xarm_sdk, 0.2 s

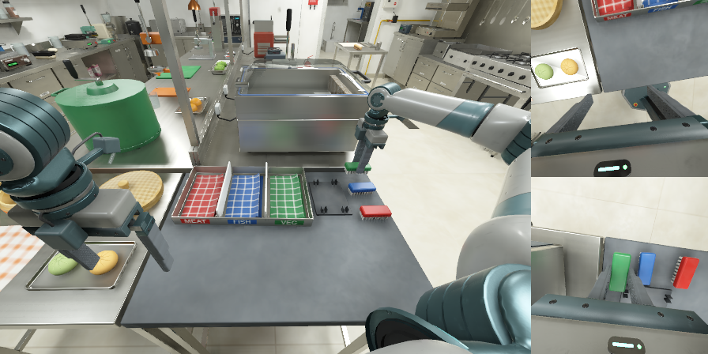R 533 -609 68, 0 0 -100, -91 42 0, 37. L 395 111 188, 1 0 -100, -44 -90 0, 128. Base. Camera 131 -38 545, 68 -32 -66, -42 -91 0
right.set_servo_cartesian([532.7, -609.3, 67.7, 179.9, 0.1, -114.9])
right.set_gripper_position(246)
left.set_servo_cartesian([395.0, 111.2, 187.8, -179.9, -0.5, -26.1])
left.set_gripper_position(850)
base.move(0.0, 0.0, 0.0)

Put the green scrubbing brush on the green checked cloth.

right.set_servo_cartesian([534.5, -592.0, 92.2, 179.8, 0.1, -123.9])
right.set_gripper_position(183)
base.move(-0.1, -0.1, 0.0)
